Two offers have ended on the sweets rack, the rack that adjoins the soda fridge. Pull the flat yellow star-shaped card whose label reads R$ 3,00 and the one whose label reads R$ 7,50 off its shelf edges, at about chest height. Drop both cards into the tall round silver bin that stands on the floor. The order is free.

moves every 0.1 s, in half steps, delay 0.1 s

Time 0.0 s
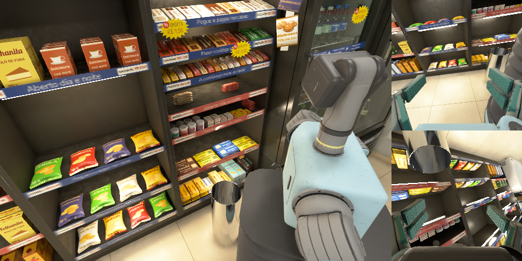C533 R565710440416542534452470417120e652640414 L496710299457530585590513541120e564651248

hold
E502491
E507469
E515436
E523403
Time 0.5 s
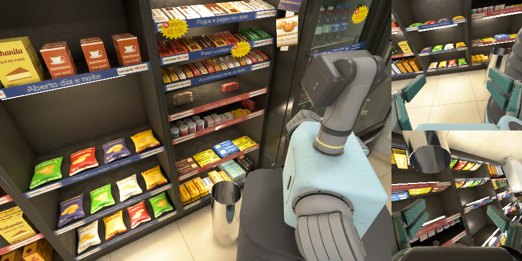C533 R565710440416542534452470417120e652640414 L496710299457530585590513541120e564651248

E529377
E532360
E533358
E530370
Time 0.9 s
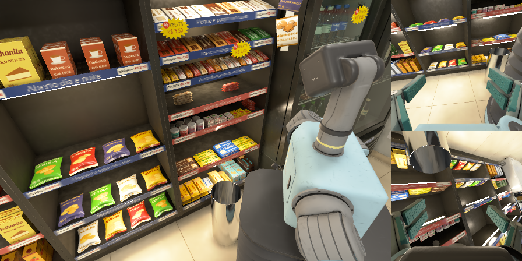C533 R565710440416542534452470417120e652640414 L496710299457530585590513541120e564651248

E524395
E516430
hold
hold
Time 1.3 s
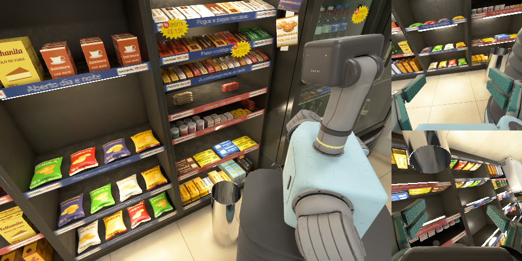C533 R565710440416542534452470417120e652640414 L496710299457530585590513541120e564651248

hold
hold
hold
hold
R497498501499500502490
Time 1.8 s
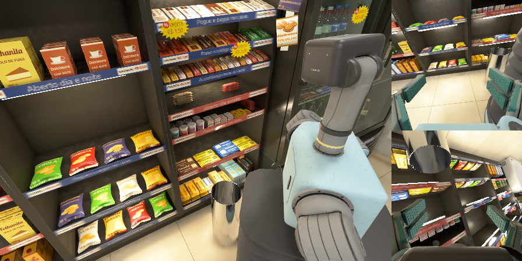C533 R565710440416542534452470417120e652640414 L496710299457530585590513541120e564651248

R483482507499502508500
R464464514499504516482
R445446522498506527500
R432432529498508533486
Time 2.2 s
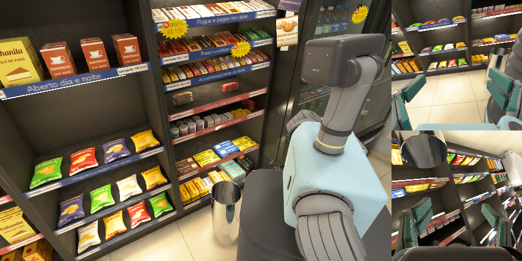C533 R558704443412532536454464419099e650642416 L496710299457529585590513541120e564651248

R426422533499510537500
R429420532499508537486
R429418532498508539500
R431418532498508539486
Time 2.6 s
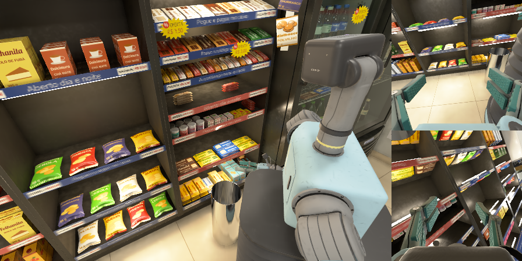C533 R543687450409509540461451422078e645648420 L496710299457530585590513541120e564651248

R431416532498508539500
R433416533498508539487
R436416534496508539500
R436414534496506539500
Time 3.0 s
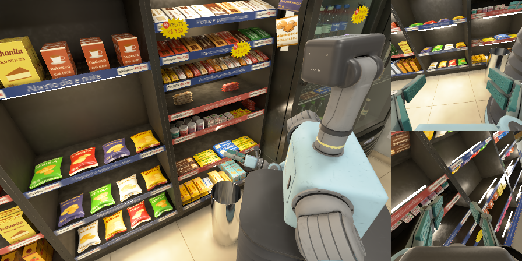C533 R528669457412485545472440425057e635657422 L496710299457530585590513541120e564651248

R437414532497506537500
R439412533496508539500
R443412532497506537500
R445410535495506536500
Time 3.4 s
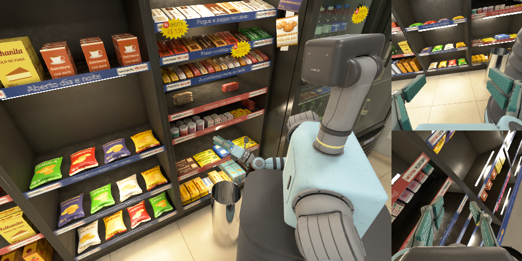C533 R515651464421463549487432428057e619666425 L496710299457530585590513541120e564651248

R447410533495506536500
R449408534495506534500
R452408533493504534500
R454406533493504534500
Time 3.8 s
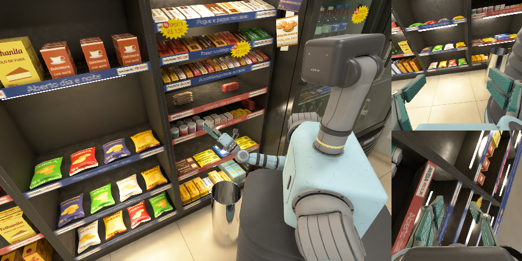C533 R504631472435446554503428431057e599671428 L496710299457530585590513541120e564651248

R457408530494504532500
R457404530492504531500
R459404531490504530500
R459404529491504529500
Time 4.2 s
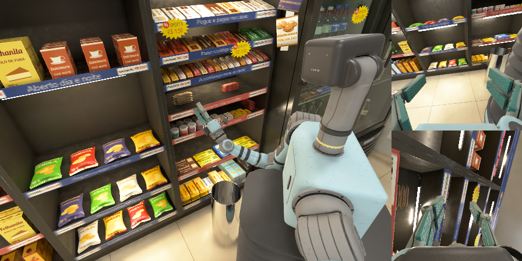C533 R495611479451435558518427434057e577669430 L496710299457530585590513541120e564651248

R461400530491504529500
R464402528491502529500
R466402529490502526500
R466400527490502524500
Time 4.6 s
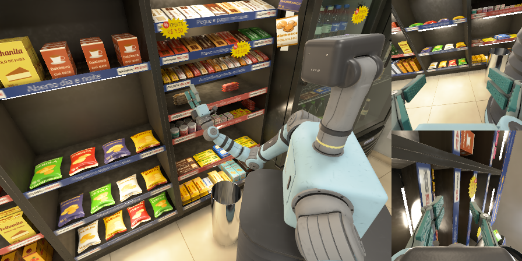C533 R487590485467430564532429438057e555660432 L496710299457530585590513541120e564651248

R469398526488500524500
R469398526486500523500
R471398524487500521500
R472400522486498519500
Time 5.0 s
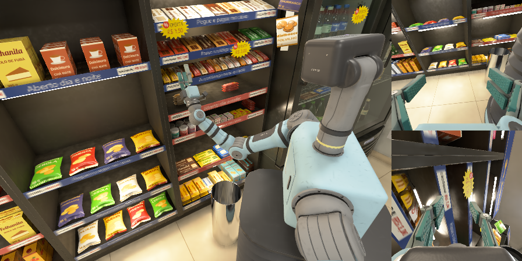C533 R480568491481431569544431443057e537643433 L496710299457530585590513541120e564651248

R477408520486498517500
R480424517487498513500
R486442512491496510500
R489458509492496506500
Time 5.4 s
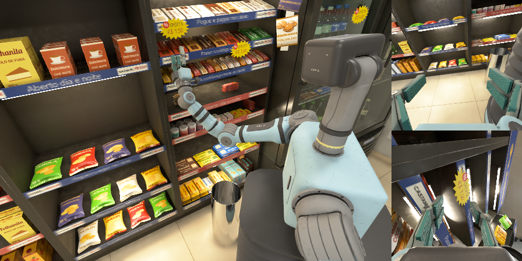C533 R476551495488434575552432448057e527626433 L496710299457529585590513541120e564651248

R494480504
R497494501
hold
hold
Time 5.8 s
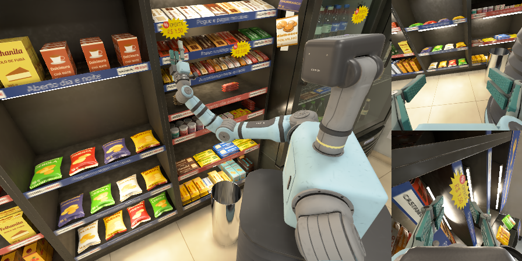C533 R476549495488436576553431450057e526623433 L496710299457529585590513541120e564651248

R495484523
R491468548
R490460558
R491460554
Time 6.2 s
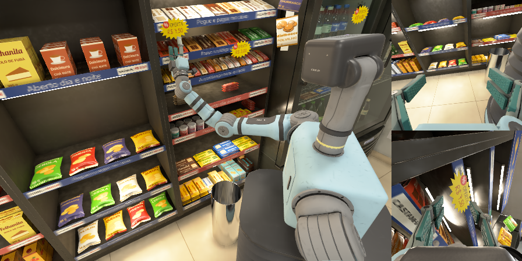C533 R474543503488435576553432450057e526614437 L496710299457529585590513541120e564651248

R493466540
R493476527
R494486517
R497492510
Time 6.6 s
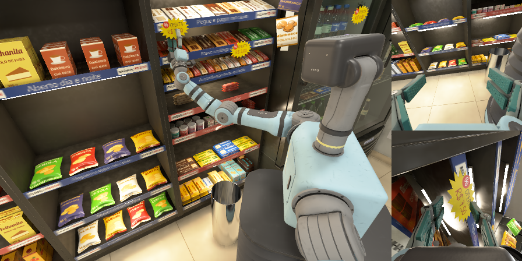C533 R473538509488436576553432450057e526603440 L496710299457529585590513541120e564651248

hold
R499498502
hold
R500500500500500500460
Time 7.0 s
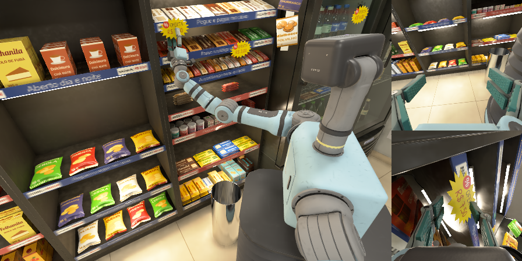C533 R473537510488436576553431451057e526602440 L496710299457530585590513541120e564651248

R500500500500500500460
R500500500500500500460
R500498500500500500460
hold
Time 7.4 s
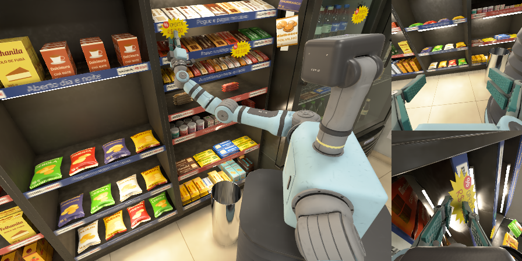C533 R473538509488436576553431450013e526603440 L496710299457530585590513541120e564651248

hold
hold
R498502512
R501502509
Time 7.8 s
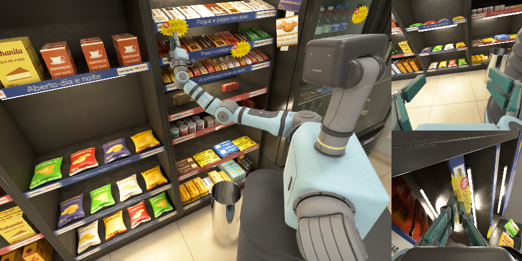C533 R473537508488435575551431448005e526603440 L496710299457529585590513541120e564651248

R503502503
R505502497
R510506489
R514510482
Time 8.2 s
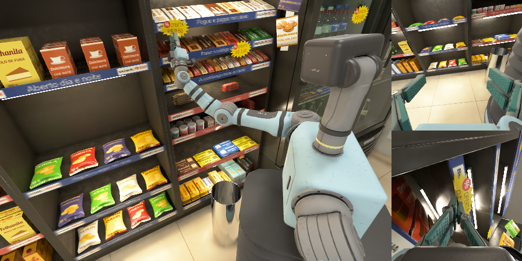C533 R474537507487436576553431450000e526607439 L496710299457529585590513541120e564651248

R515514473
R518518464
R524522453
R526522452
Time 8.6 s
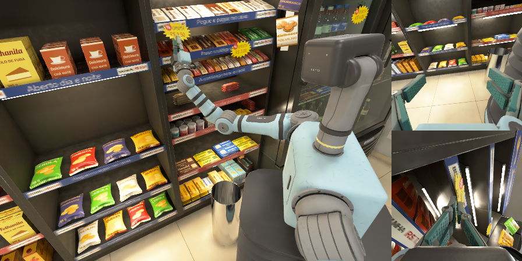C533 R478541499486437576553430451000e527618437 L496710299457530585590513541120e564651248

R518514470
R507506490
R502502501
hold
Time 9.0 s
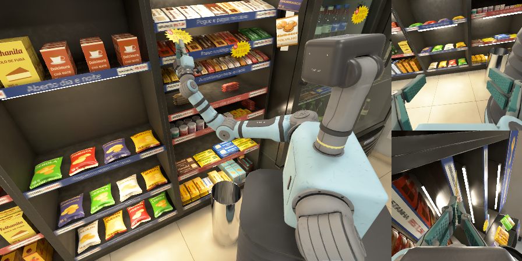C533 R481543495488436576553431450000e527622435 L496710299457530585590513541120e564651248

R503504499
R509528490495500503500
R516556482490502505500
R522582478485502508500
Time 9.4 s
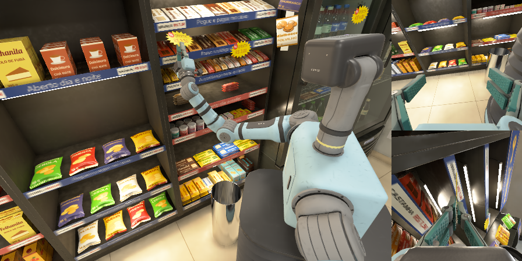C533 R482549493488439578554430453000e528628433 L496710299457530585590513541120e564651248

R526598477480502508500
R530606478478504510500
R531612481474504509500
R530614486473504506500
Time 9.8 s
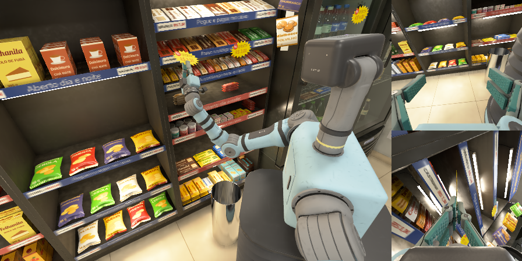C533 R488571488491451587557426464000e533643425 L496710299457530585590513541120e564651248

R528612492473502504500
R527612496472502503500
R526612498469502505500
R521614500467500504500
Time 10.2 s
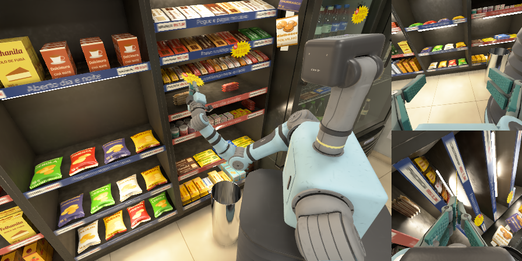C533 R494595487492469595559422479000e540654419 L496710299457530585590513541120e564651248

R520614502468498502500
R520618504468498500500
R517616506468498500500
R517618506466498500500
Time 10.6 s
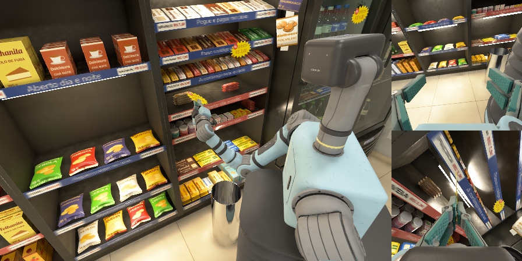C533 R497619488490490599560420498000e549662416 L496710299457530585590513541120e564651248

R517618506465496499500
R515616505465496499500
R516614503466496500500
R518616504466496500500
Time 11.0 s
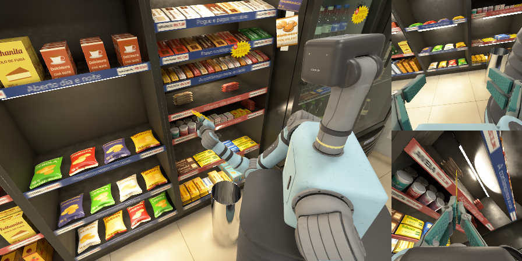C533 R501645489486513598560422519000e558667416 L496710299457530585590513541120e564651248

R518612502467494498500
R519612500465494497500
R521612498465496497500
R524612497467496498500
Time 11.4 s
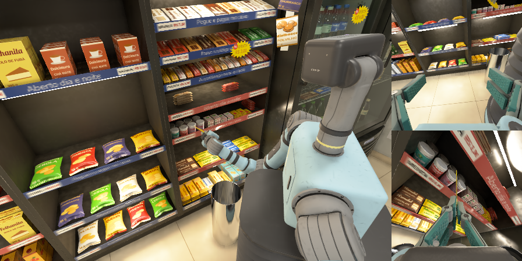C533 R505669489483536592558428539000e568670419 L496710299457530585590513541120e564651248

R527610494467496498500
R530612491465494497500
R533610490465494497500
R536610486465496497500
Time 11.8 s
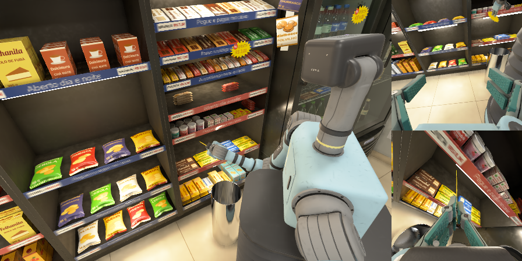C533 R511693487481557580555439556000e578672423 L496710299457529585590513541120e564651248

R535606484465496497500
R538606481465496497500
R538604479465496499500
R541604476464498501500
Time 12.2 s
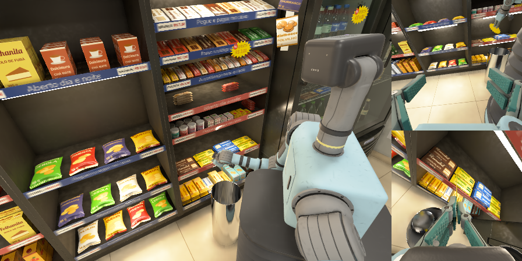C533 R519716483481575564553453571000e587672426 L496710299457530585590513541120e564651248

R542602474464498501500
R543600472464498501500
R543598470466498502500
R541588471468498502500
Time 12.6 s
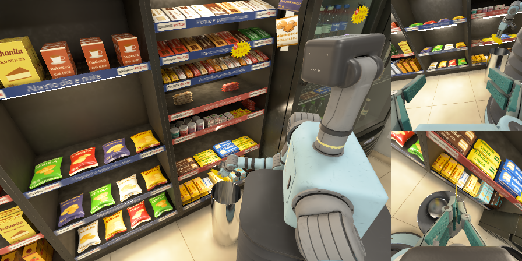C533 R528739477480588543553473580000e592671429 L496710299457530585590513541120e564651248

R535574476472500502500
R529558482479500502500
R521544486483500501500
R511520493
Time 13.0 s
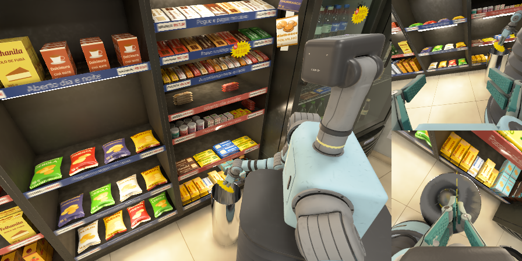C533 R535752473479594528553487584000e593670431 L496710299457530585590513541120e564651248

hold
hold
R500500500500500500516
hold
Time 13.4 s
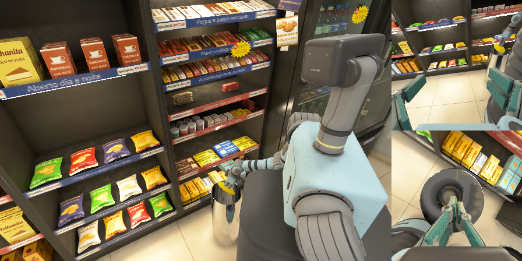C533 R535753473479594527553488584002e593670431 L496710299457530585590513541120e564651248

hold
hold
hold
hold
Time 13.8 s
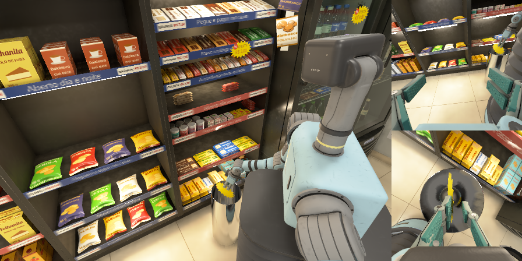C533 R535753473479594527553488584022e593670431 L496710299457530585590513541120e564651248

hold
hold
hold
hold
